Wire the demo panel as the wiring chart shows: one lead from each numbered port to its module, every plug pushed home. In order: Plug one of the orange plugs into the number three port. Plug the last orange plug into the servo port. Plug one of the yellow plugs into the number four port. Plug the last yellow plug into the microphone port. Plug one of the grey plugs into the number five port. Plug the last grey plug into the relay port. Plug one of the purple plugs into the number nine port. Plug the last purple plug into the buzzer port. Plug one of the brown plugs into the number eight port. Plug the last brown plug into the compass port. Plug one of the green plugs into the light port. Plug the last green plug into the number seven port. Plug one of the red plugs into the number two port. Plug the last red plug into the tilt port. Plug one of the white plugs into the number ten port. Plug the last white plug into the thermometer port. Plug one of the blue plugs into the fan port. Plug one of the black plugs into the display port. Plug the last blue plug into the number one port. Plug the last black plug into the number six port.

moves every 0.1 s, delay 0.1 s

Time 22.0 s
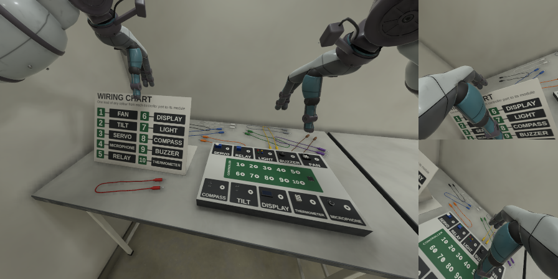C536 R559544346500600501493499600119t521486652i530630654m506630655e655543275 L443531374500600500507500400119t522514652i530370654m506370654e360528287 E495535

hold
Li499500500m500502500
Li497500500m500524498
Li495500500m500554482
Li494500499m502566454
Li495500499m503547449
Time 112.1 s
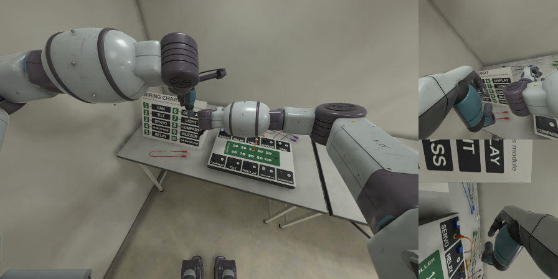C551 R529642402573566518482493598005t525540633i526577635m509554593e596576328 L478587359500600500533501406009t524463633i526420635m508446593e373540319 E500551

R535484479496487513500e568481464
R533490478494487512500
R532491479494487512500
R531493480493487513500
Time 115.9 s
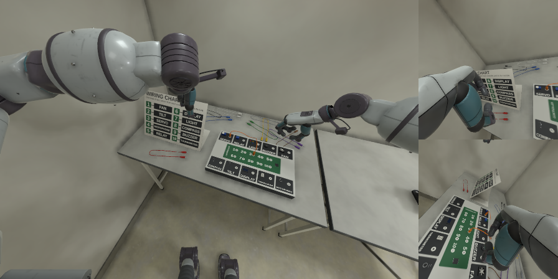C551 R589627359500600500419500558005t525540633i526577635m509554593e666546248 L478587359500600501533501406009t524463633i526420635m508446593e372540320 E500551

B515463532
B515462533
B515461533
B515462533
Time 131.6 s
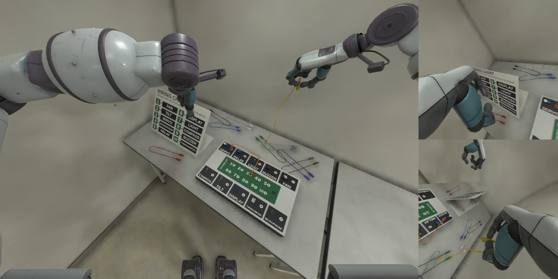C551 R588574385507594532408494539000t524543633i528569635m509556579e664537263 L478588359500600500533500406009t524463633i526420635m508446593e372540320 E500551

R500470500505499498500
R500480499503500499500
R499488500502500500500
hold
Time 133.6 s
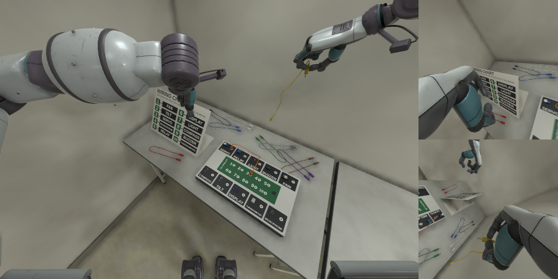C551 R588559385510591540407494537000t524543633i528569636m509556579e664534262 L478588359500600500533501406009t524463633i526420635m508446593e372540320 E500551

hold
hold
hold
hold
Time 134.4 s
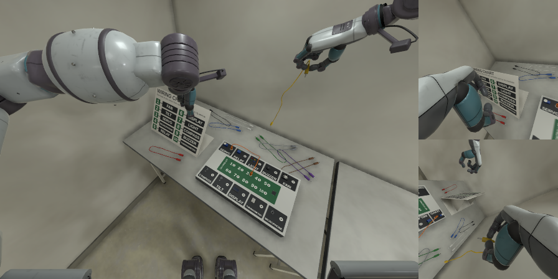C551 R588559385510591540407494537000t524543633i528569635m509556579e664534262 L478588359500600500533501406009t524463633i526420635m508446593e372540320 E500551

hold
hold
hold
hold
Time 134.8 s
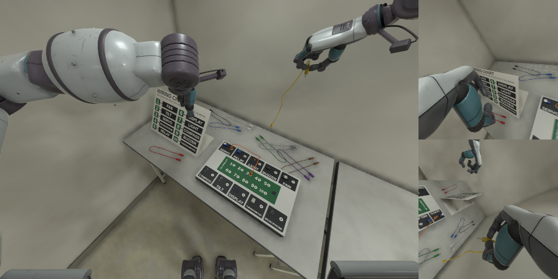C551 R588559385510591540407494537000t524543633i528569635m509556579e664534262 L478588359500600500533501406009t524463633i526420635m508446593e372540320 E500551

hold
hold
hold
hold
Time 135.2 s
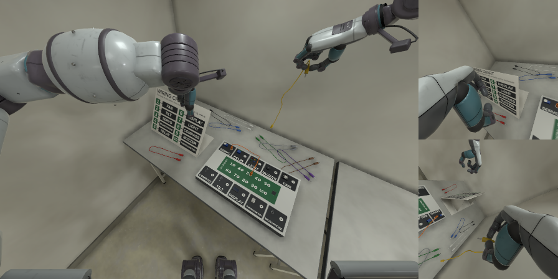C551 R588559385510591540407494537000t524543633i528569635m509556579e664534262 L478588359500600500533501406009t524463633i526420635m508446593e372540320 E500551

hold
hold
hold
hold
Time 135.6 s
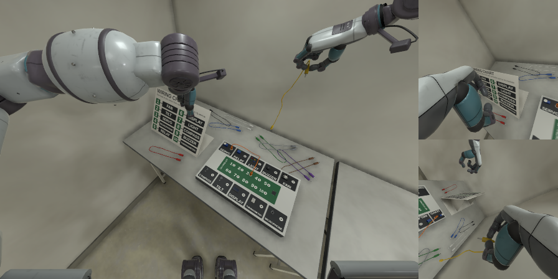C551 R588559385510591540407494537000t524543633i528569636m509556579e664534262 L478588359500600500533501406009t524463633i526420635m508446593e372540320 E500551

hold
hold
hold
hold
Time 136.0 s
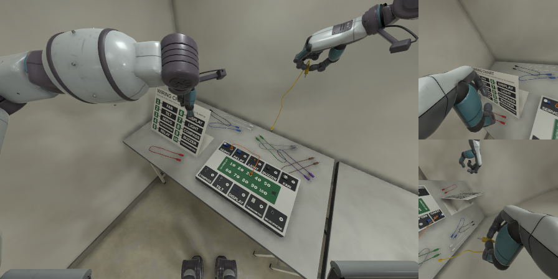C551 R588559385510591540407494537000t524543633i528569636m509556579e664534262 L478588359500600500533501406009t524463633i526420635m508446593e372540320 E500551

hold
hold
hold
hold
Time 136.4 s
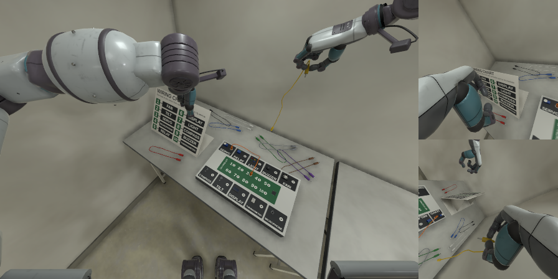C551 R588559385510591540407494537000t524543633i528569636m509556579e664534262 L478588359500600500533501406009t524463633i526420635m508446593e372540320 E500551

hold
hold
hold
hold
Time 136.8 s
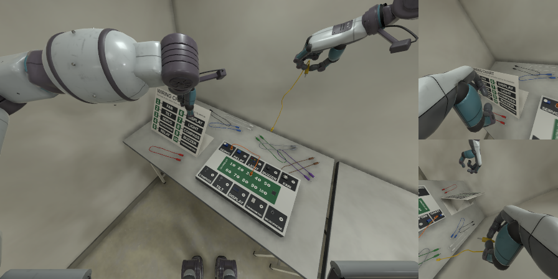C551 R588559385510591540407494537000t524543633i528569636m509556579e664534262 L478588359500600500533501406009t524463633i526420635m508446593e372540320 E500551

hold
hold
hold
hold
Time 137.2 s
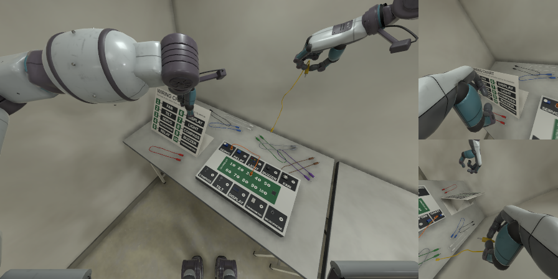C551 R588559385510591540407494537000t524543633i528569635m509556579e664534262 L478588359500600500533501406009t524463633i526420635m508446593e372540320 E500551

hold
hold
hold
hold
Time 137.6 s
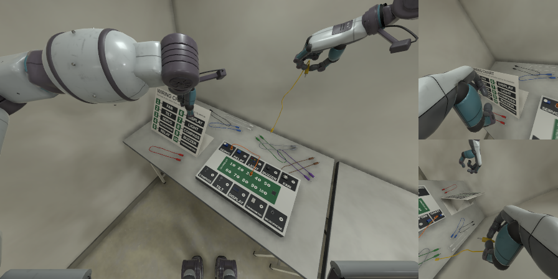C551 R588559385510591540407494537000t524543633i528569636m509556579e664534262 L478588359500600500533501406009t524463633i526420635m508446593e372540320 E500551

hold
hold
hold
hold
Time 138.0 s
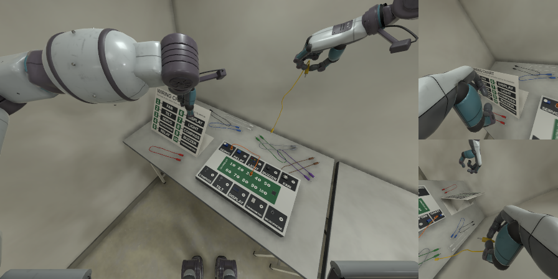C551 R588559385510591540407494537000t524543633i528569636m509556579e664534262 L478588359500600500533501406009t524463633i526420635m508446593e372540320 E500551

hold
R492500499 L509509506499505500500
R483500499 L518517512498509500500
R473501499501500500500 L521521514498511501500
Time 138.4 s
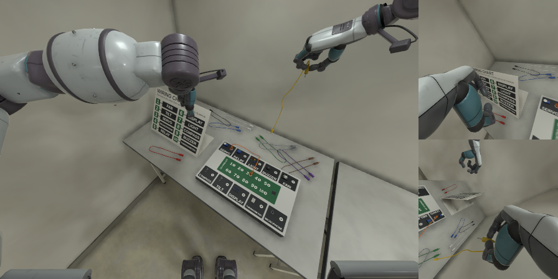C551 R587559385510591540407494537000t524543633i528569635m509556579e664534262 L479588360500600500531500405009t524463633i526420635m508446593e373541320 E500551

R467502500 L519517514499512501500
R461506499502499499500e495497514 L518515511500512500500
R459513497504498499500e494498514 L516515509500512500500
R467526497505497499500t501506498e497504508 L515515508501512500500
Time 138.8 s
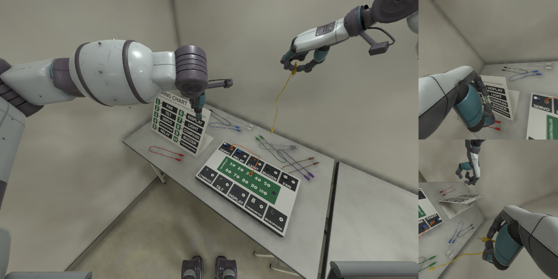C551 R574561385510590542407494536000t524543633i528569636m509556579e662533267 L487596364498600498515498401009t524463633i526420635m508446593e377544323 E500551

R479538498505497499500t501507497i501493497e500510502 L515513507501512500500
R492547498505497499500t501508496i501492496e503514495 L516514504501512500500
R499548497506497499500t501509496e504514491 L516513504502512500500
R502548494506497499500t501510496i502491495 L515513501503511500500
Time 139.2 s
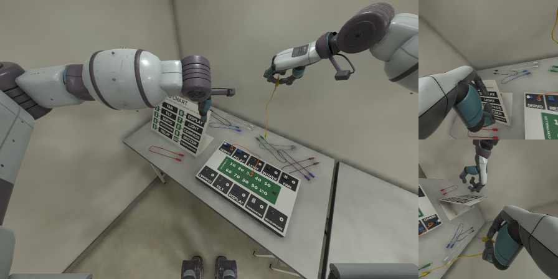C551 R564574384510587548406493532000t524543633i527569636m509556579e661536269 L494602367496600499498499400009t524463633i526420635m508446593e380547324 E500551

R500548489506497499500t501511495i502490494 L513513499503511500500e502505501
R499543482507497499500 L512511496504511500500e501503500
R499540475508497498500t501510496i502491495 L512511495505511500500
R499538469507497498500t501511495i502490494 L512512492505511500500
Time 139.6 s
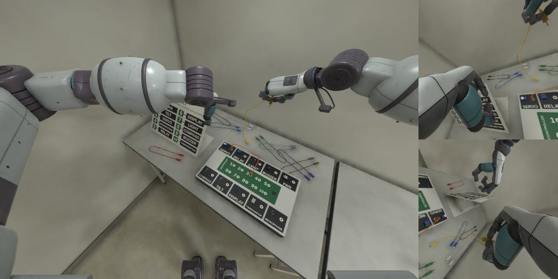C551 R564593380509582556404492528000t524544633i527569636m509556579e663542263 L499606367496600504482503402009t524463633i526420635m508446593e381549325 E500551

R500537467507497499500t501507496i501492496 L512511490505511500500
R500536467507496499500t501505498i501495498m500500499 L511509489505510500500
R499536467507496499500 L510509489506510499500
R498535467507496499500 L509508488506510499500
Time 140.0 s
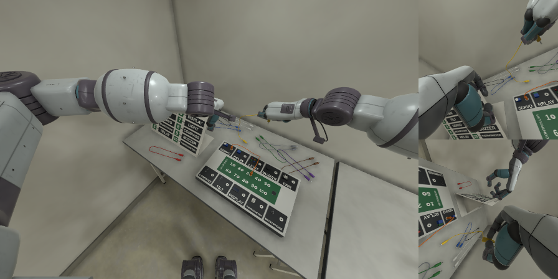C551 R564608368508576564403492522000t524544633i527569636m509556579e667546252 L504611364496599512468510406009t524463633i526420635m508446593e381552325 E500551

R499535466507497499500 L508508488507510499500
R499534467506497499500 L507507488507509500500e497505497
R499532468506497499500i500495497m500500501 L507507488507508500500e497505497
R499530471505497499500 L507506488507507499500e497507497
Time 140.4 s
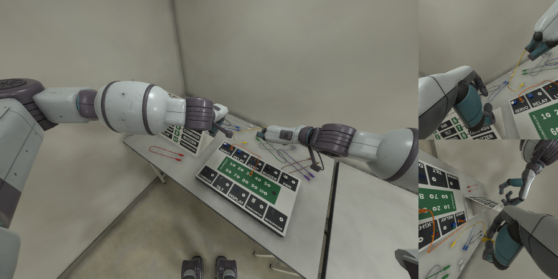C551 R563622354506569572402491517000t524543634i528569636m509556578e669549242 L508614359499598521455519413009t524463633i526420635m508446593e380555324 E500551

R500530472505498499500 L506507488507507499500
R499528473505498499500 L505506489507507499500
R499527472505498500500 L506505489507507499500
R499528472504498500500 L506506488508507499500
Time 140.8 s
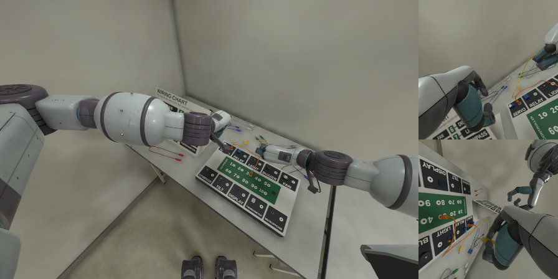C551 R562634343504564577401490513000t524543634i527569636m509556579e669551237 L511616355503595531446528420009t524463633i526420635m508446593e379558322 E500551

R500532471504498500500 L506507486509507498500
R500534473504498499500i501494497 L506506486510507498500
R499540480i501495497 L506507485510506498500e498514495
R499543490501499500500 L507506485510506498500
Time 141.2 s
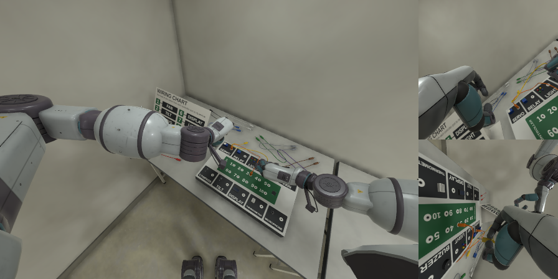C551 R562646331502559580401490510000t524543634i527569636m509556579e669554234 L513618350508590542440538430009t524463633i526420635m508446593e377564320 E500551

R501539498 L507507485511506497500
R501531500 L507507485511506497500
R500518500 L506507484511506497500
R500508499 L506507483512505497500
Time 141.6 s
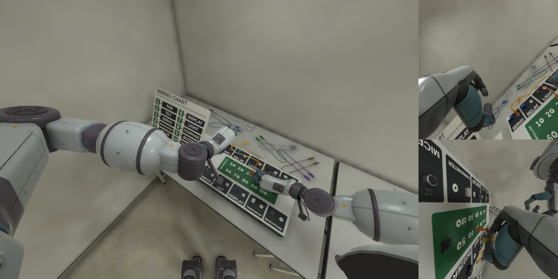C551 R562662329501559581401489509000t524543634i527569636m509556579e667562237 L516620344515583554436550442009t524463633i526420635m508446593e377572317 E500551

R500502500 L506507483512504496500e500523490
L506507482512504496500e501523491
L506507483512504496500e501524490
L507510481512504496500e502527489
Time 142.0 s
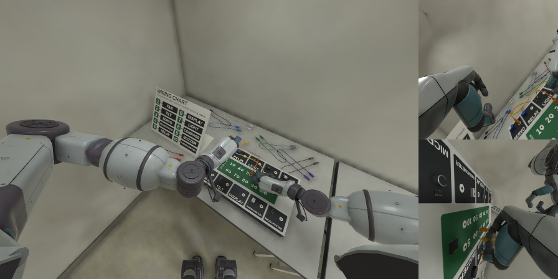C551 R562664329501559581401489509000t524543634i527569636m509556579e667564238 L519622338523571566436562455009t524463633i526420635m508446593e377581314 E500551

L507508481513503495500e504526488
L507508480513503495500e505526488
L508509479513502494500e507528488
L509510477513502494500e509529489
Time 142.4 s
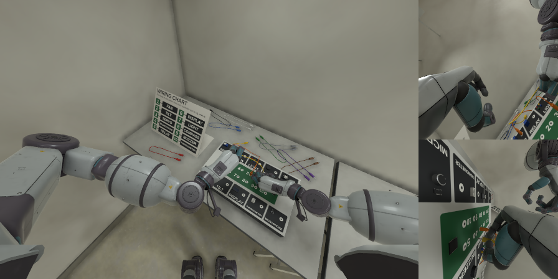C551 R562664329501559581401489509000t524543634i527569636m509556579e667564238 L522625331530557576438573470009t524463633i526420635m508446593e378591309 E500551

L510510475513501494500e512529489
L510511473512501494500e514530489
L511511472510501495500e516528490
L511511472507501497500e516526491
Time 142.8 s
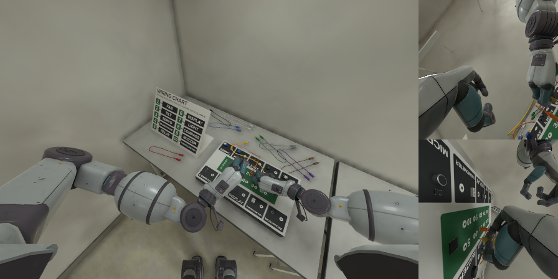C551 R562664329501559581401489509000t524543634i527569636m509556579e667564238 L526628321536540584444582485009t524463633i526420635m508446593e383603305 E500551

L508507480e512517494
L504504490501500499500e506509497
L501501498
hold
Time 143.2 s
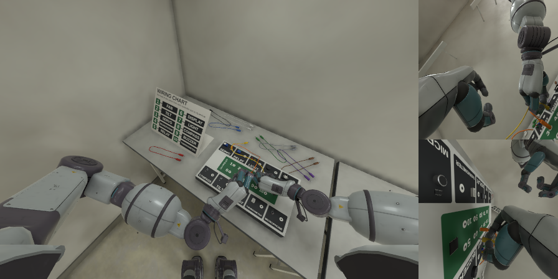C551 R562664329501559581401489509000t524543634i527569636m509556579e667564238 L529630312538533586447584491009t524463633i526420635m508446593e387611302 E500551

hold
hold
hold
R499502497
R497503495500499501500
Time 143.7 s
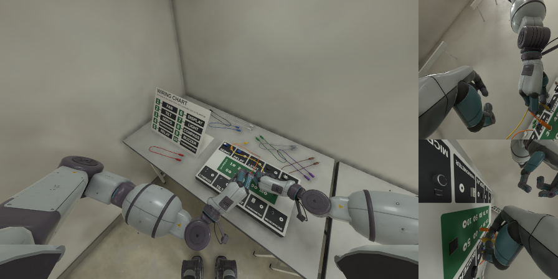C551 R562664329501559581401489509000t524543634i527569636m509556579e667564238 L529630312538533586447584491009t524463633i526420635m508446593e387611302 E500551

R497504496
R499504499
R500504500
R500504499
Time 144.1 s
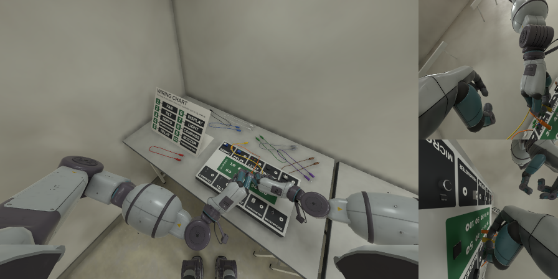C551 R561666327500559581401489509000t524543634i527569636m509556579e667565238 L529630312538533586447584491009t524463633i526420635m508446593e387611302 E500551

R500503497
R500503496
R500502496
hold
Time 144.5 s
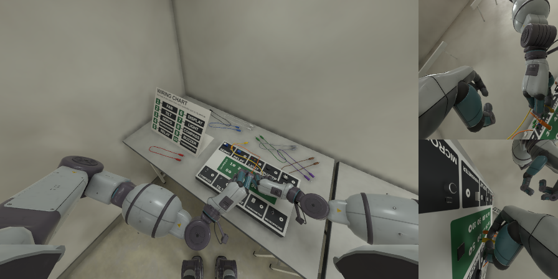C551 R561667326500559581401489509000t524543634i527569636m509556579e667565238 L529630312538533586447584491009t524463633i526420635m508446593e387611302 E500551

R500501499t501507497i501493497
Rt501508496
Rt501509496i502491496
Rt502510495i502490495
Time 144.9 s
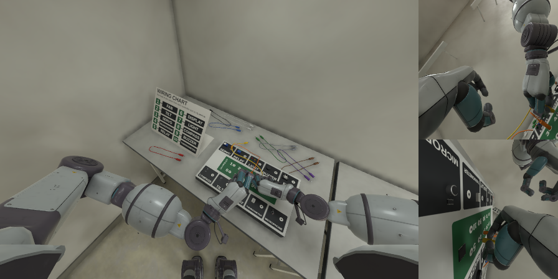C551 R561667326500559581401489509000t523544633i527569636m509556579e667565238 L529630312538533586447584491009t524463633i526420635m508446593e387611302 E500551

Rt502511495i502489494
hold
R500501500t502513494i502488493
R500504499500499501500t503518490i504483489
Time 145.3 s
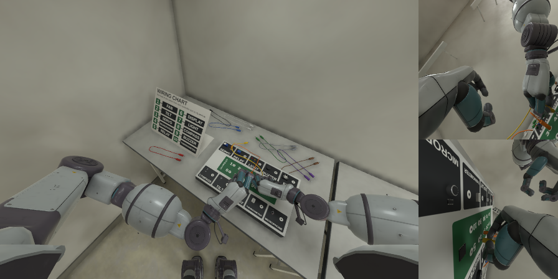C551 R561667326500559581401489509000t523544633i527569636m509556579e667565238 L529630312538533586447584491009t524463633i526420635m508446593e387611302 E500551

R500506499t503519490
R501508500i504482489
R500507501
R500508501
